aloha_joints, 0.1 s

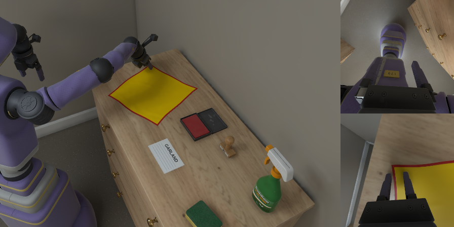R joints -56 136 42 57 108 -50 29, 540 -366 878, 45 -18 -87, -35 -94 1, 26. L joints 120 8 -69 114 119 -102 113, 225 -35 988, 0 0 -100, 0 -100 0, 68. Torso joints 235. Camera -471 -773 1756, 65 19 -74, 30 -95 1
[2.096, 0.144, -1.197, 1.992, 2.081, -1.785, 1.973, 1.00, -0.970, 2.374, 0.732, 0.993, 1.880, -0.872, 0.498, 0.39, 0.235]

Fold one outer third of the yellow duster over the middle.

[2.096, 0.144, -1.197, 1.991, 2.080, -1.785, 1.972, 1.00, -0.978, 2.368, 0.725, 1.009, 1.871, -0.855, 0.513, 0.39, 0.235]
